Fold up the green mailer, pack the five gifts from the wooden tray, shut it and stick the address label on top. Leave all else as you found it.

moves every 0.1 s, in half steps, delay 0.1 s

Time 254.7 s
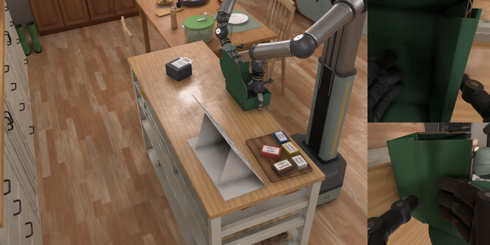C539 R546788726526557422518418446025t500478645i523521647m500520646r477520646e563694829 L565809666495600495532497405070t500545644i523453646m500457646r477457646e603701616

Li500500502
R503500498501500502500 Li500501501
R505500485510500508500
R509500469519500516500 Li500501501
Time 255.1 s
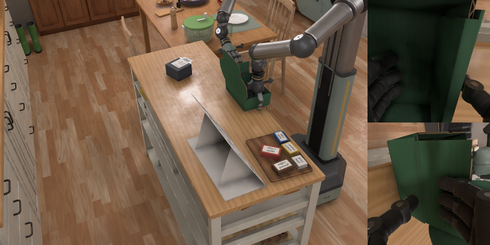C539 R546789726525558423519419445025t500478645i523521647m500520646r477520646e563694828 L565809667495600495532497405070t500545644i523454647m500457646r477457646e603701616

R512504462526500519500e475486471 Li500501501
R512512467529500517500e471486464 Li500502501
R510516475533502515500e468488456
R507518481537502515500e466490448 Li500503501
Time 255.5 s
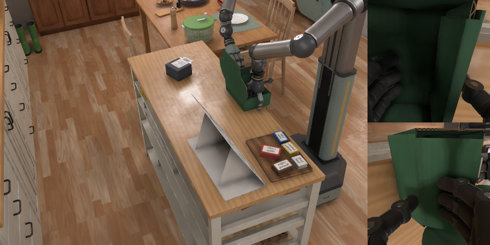C539 R548790720518572434528431433025t500478645i523520646m500520646r477520646e559691824 L565809667495600495532497405070t500545644i523455647m500457646r477457646e603701616

R506518487536502513500e465488442
R505518490536504513500i500499500
R506516491538504512500 Li500504501
R505516492539504514500i500496499
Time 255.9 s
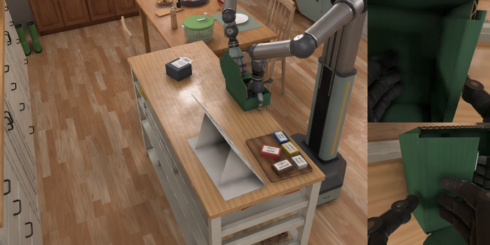C539 R549794717509588454532454417025t500478645i523524647m500520646r477520646e552689813 L565809667495600495533497406070t500545644i523455646m500457646r477457646e603701616

R503518493536502513500
R502520496536502513500i500496499 Li500505501
R503530498535504511500i500496500 Li500505501
R503538498530502510500 Li500506501
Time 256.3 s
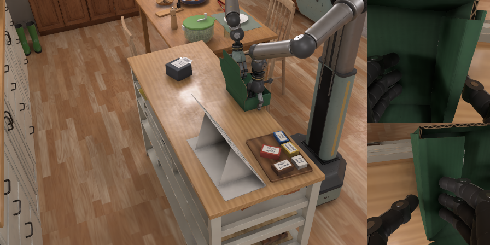C539 R549798716499598482533483407025t500478645i523522646m500521646r477520646e545688790 L565809667495600495533497406070t500545644i523455646m500457646r477457646e603701616

R502542503521502508500i500496500e496518428 Li500506501
R501542506516502507500e499516444 Li500507502
R501528506509500504500i500497500e501512467
R501512506505500501500e501506486
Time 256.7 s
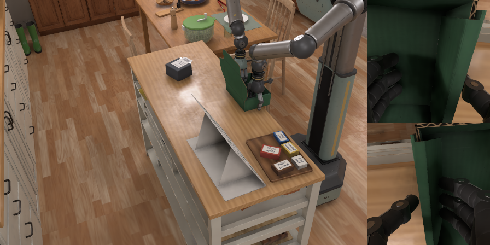C539 R549805716494600495533498405025t500478645i523520647m500521646r477520646e544690780 L565809667495600496533497406070t500545644i523455646m500457646r477457646e603701616

Re501506495 Li500508501
Li500509501
Rt500501500i500497500m500500501r500501500
R500504507497500499500t500505500i500499500m500500501
